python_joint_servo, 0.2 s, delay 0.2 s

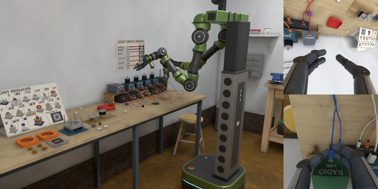R joints -11 38 62 -41 -97 -93, 697 -176 948, 5 0 -100, -15 99 0, 6, tips 0 -11 144, 12 11 146, -12 12 147. L joints 23 3 138 -46 -80 -98, 492 496 1171, 69 41 -60, -33 91 24, 24, tips 0 22 145, 12 -20 146, -12 -20 146. Torso joints 678. Base. Camera -923 1961 1443, 66 -71 -24, -73 -68 0
right.servo_j([-0.188, 0.663, 1.088, -0.708, -1.696, -1.623])
right.gripper.move(0.006)
right.move_thumb(0.000, -0.011, 0.144)
right.move_index(0.012, 0.011, 0.146)
right.move_middle(-0.012, 0.012, 0.147)
left.servo_j([0.402, 0.051, 2.404, -0.797, -1.397, -1.708])
left.gripper.move(0.024)
left.move_thumb(0.000, 0.022, 0.145)
left.move_index(0.012, -0.020, 0.146)
left.move_middle(-0.012, -0.020, 0.146)
torso.move(0.678)
base.move(0.000, 0.000, 0.000)

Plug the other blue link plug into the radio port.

right.servo_j([-0.187, 0.678, 1.060, -0.709, -1.672, -1.616])
right.gripper.move(0.000)
right.move_thumb(0.000, 0.003, 0.137)
right.move_index(0.012, 0.002, 0.142)
right.move_middle(-0.012, -0.001, 0.142)
left.servo_j([0.402, 0.052, 2.402, -0.798, -1.397, -1.707])
left.move_thumb(0.000, 0.022, 0.146)
left.move_middle(-0.012, -0.021, 0.147)
